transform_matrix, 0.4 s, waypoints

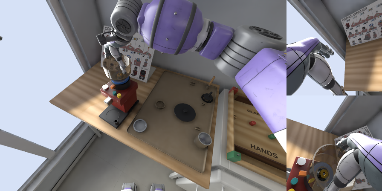R 478 127 292, 1 1 -100, 77 64 1, 96, tips 15 -18 120, 22 115 120, 4 113 122, -13 110 121. L 353 449 425, 11 0 -99, -99 0 -11, 96, tips 15 12 123, 21 -106 124, 4 -106 125, -13 -107 122. Base. Head 1 51. Camera 75 2 580, 63 1 -78, 2 -100 0
right matrix: -0.641 0.768 0.007 0.478 0.768 0.641 0.005 0.127 0.000 0.009 -1.000 0.292; gripper: 0.096; thumb: 0.015 -0.018 0.120; index: 0.022 0.115 0.120; middle: 0.004 0.113 0.122; ring: -0.013 0.110 0.121
left matrix: -0.003 -0.994 0.108 0.353 -1.000 0.003 0.001 0.449 -0.001 -0.108 -0.994 0.425; gripper: 0.096; thumb: 0.015 0.012 0.123; index: 0.021 -0.106 0.124; middle: 0.004 -0.106 0.125; ring: -0.013 -0.107 0.122
base: 0.000 0.000 0.000
head: 0.023 0.892

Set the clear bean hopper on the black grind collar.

right matrix: -0.641 0.768 0.004 0.477 0.768 0.641 0.003 0.127 0.000 0.005 -1.000 0.297; thumb: 0.015 -0.024 0.116; index: 0.021 0.121 0.116; middle: 0.004 0.119 0.118; ring: -0.013 0.116 0.116
